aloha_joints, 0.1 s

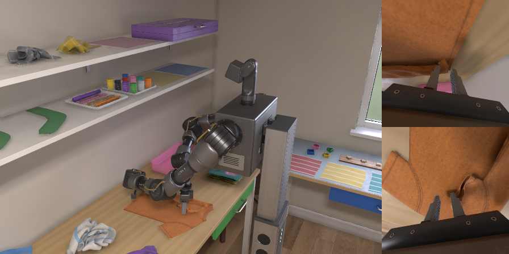R joints 66 -13 -116 85 -62 -22 -21, 326 83 36, 0 9 -100, 47 -88 -8, 26. L joints 37 8 -28 56 -59 -32 -11, 608 50 52, 24 -57 -79, 96 3 27, 26. Torso joints 845. Base. Camera -406 1439 1152, 42 -82 -38, -89 -46 2
[0.642, 0.141, -0.491, 0.976, -1.025, -0.558, -0.198, 0.24, 1.149, -0.225, -2.032, 1.492, -1.082, -0.392, -0.363, 0.24, 0.845, 0.000, 0.000, 0.000]

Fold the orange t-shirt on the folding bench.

[0.644, 0.164, -0.503, 1.126, -1.108, -0.735, -0.046, 0.29, 1.167, -0.181, -2.000, 1.566, -1.035, -0.415, -0.373, 0.24, 0.845, 0.000, 0.000, 0.000]
